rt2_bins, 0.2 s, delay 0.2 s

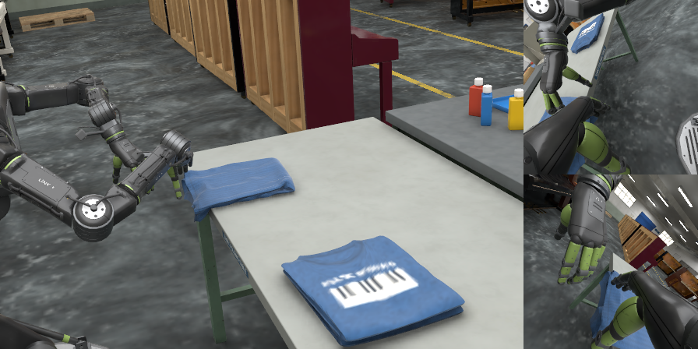R 507 -93 891, 5 23 -97, 18 96 23, 96, tips 15 -12 123, 21 105 124, 4 106 125, -12 107 121, -28 105 102. L 378 -23 885, -8 10 -99, -59 80 13, 96, tips 15 12 123, 21 -105 124, 4 -107 125, -13 -107 122, -28 -104 103. Base. Camera 244 -1816 1611, 27 88 -39, 94 -32 -9

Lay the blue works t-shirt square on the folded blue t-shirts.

0 125 128 127 139 125 115 0 128 128 128 128 128 128 128 128 128 128 128 128 128 128 128 130 136 127 137 132 108 0 128 128 128 128 128 128 128 128 128 128 128 128 128 128 128 128 128 128
